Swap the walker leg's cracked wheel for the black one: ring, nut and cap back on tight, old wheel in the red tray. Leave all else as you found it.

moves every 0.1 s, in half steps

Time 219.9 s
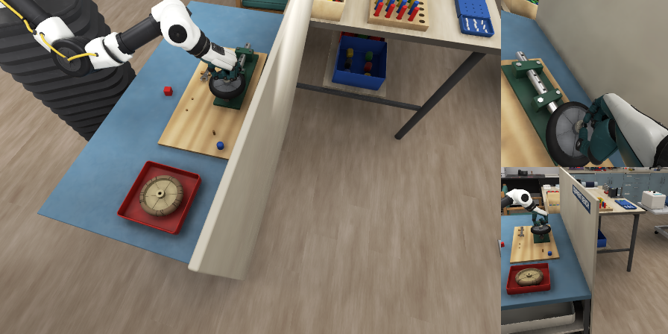C563 R479634401500600500600500509002t517534606i518560608m506544574r490540566l478539559e377605396

R494498501500604500500t501508495i502489494m500500497r500500497
R493498503500610500500t501510495i502489494m500500497r500500497l501500497
R493498503498612500500t502511495i502488494m500500497r500500497
R495498505498612502500m500500497r500500497l501500498
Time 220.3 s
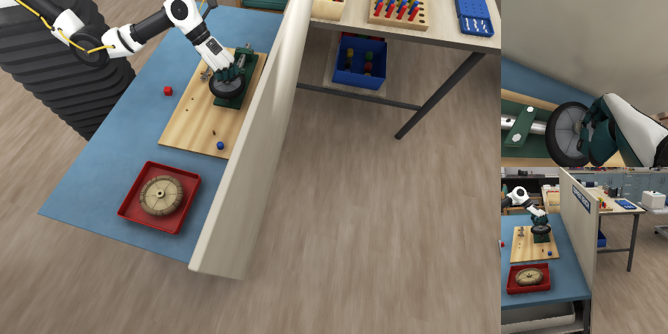C563 R478634401500600501577500436001t516534606i518558607m506544570r490540563l479539556e381608414

R497498508498612502500m500500497r500500497l500500498
R497500508498608502500m500500497r500500497l500500498
R499500508498592500500
R501500506500572500500m500500497r500501497l500501498
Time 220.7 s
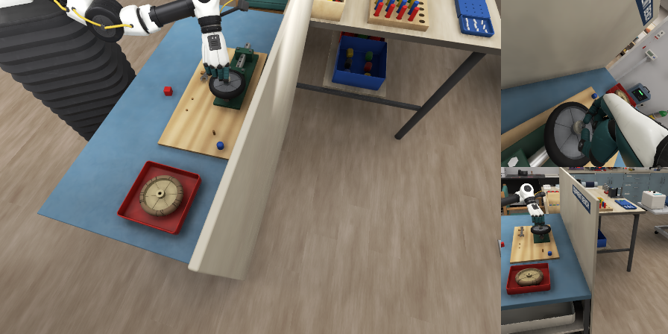C563 R477633401501600500511500401000t514535605i518557607m506544567r490540559l479539554e394597428

R503500505500564500500
R503498505500556502500
R503498505500534502500t508510495i502491495m500501498r499501499l500501499
hold
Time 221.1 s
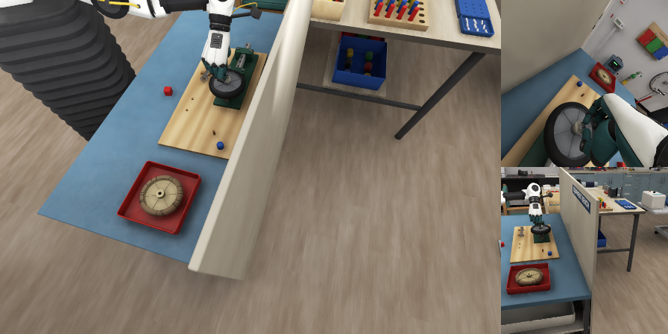C563 R477633402500600500474500403000t512536605i519556607m506544564r490541557l478541552e403583432

Rt507509496r500501499l500501499
hold
Rr500501499
Rt506504498i500496497m500500503r500500502l500500501
Rt505497500i499504499m500500506r500498507l500499503
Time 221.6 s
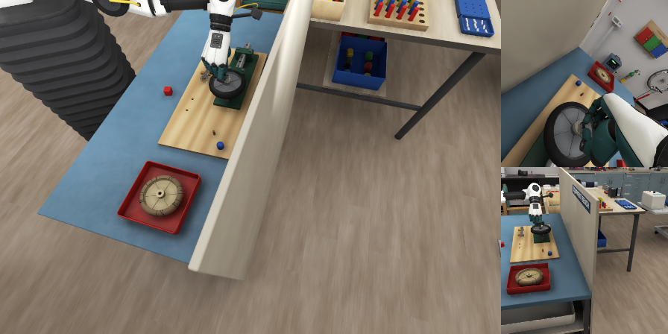C563 R477634402500600500473500404000t512536605i519557607m506545565r490542557l478542552e404583432

Rt504492501i498509500m500499510r500498508l501498505
Rt505493501i499510501r500499506l500499504
Rt502495501i499506501r500500504
Rm500500502l500500502
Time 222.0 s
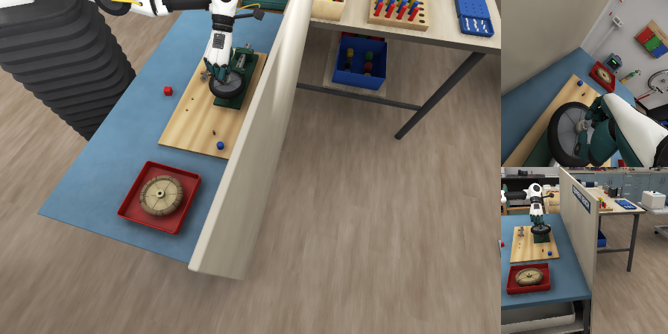C563 R478634402500600500473500404012t517528606i517567607m506544573r490540566l478540557e404582432

hold
R494492501i500499500l500500502
R496482501l500500501
R498470500500496500500
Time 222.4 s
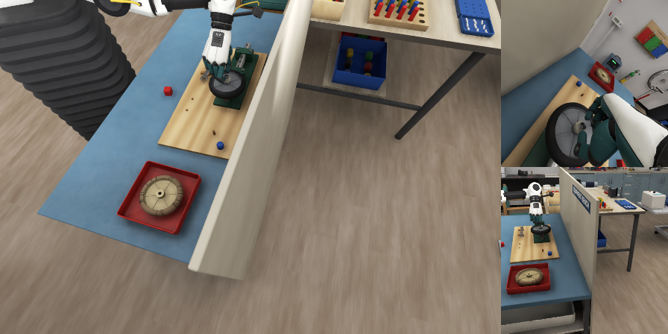C563 R478632402500600500473500404012t517528606i517566608m506543574r490540566l478540558e404582432

R498464500500484498500l501499501
R498468500500470500500
R496478499500452500500
R498482500500436500500
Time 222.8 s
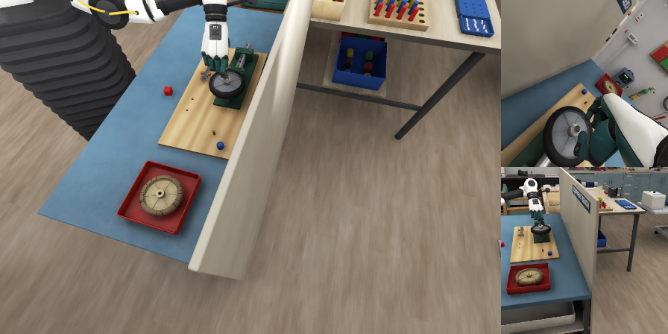C563 R478627402500600500500500400012t517528606i517566608m506543574r490540566l479539559e399590430

R496488499500430500500
R498490500500428500500
R498492502500428500500
R500492502500428498500
